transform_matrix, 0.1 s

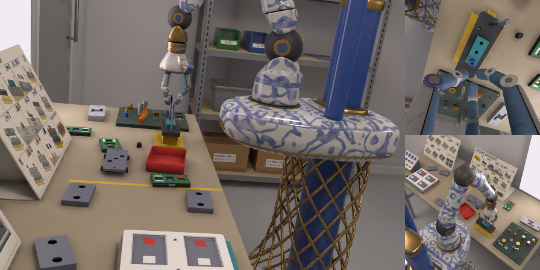R 360 -107 118, 1 0 -100, 99 -15 1, 16, tips 0 -16 147, 14 8 147, -14 8 147. Base. Camera 570 1261 426, -22 -93 -29, -97 20 12
matrix: 0.148 0.989 0.007 0.360 0.989 -0.148 -0.002 -0.107 -0.001 0.007 -1.000 0.118; gripper: 0.016; thumb: 0.000 -0.016 0.147; index: 0.014 0.008 0.147; middle: -0.014 0.008 0.147
base: 0.000 0.000 0.000

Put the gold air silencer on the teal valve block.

matrix: 0.225 0.974 -0.005 0.374 0.974 -0.225 0.000 -0.135 -0.001 -0.005 -1.000 0.151; gripper: 0.020; thumb: 0.000 -0.018 0.147; index: 0.016 0.009 0.147; middle: -0.015 0.009 0.147
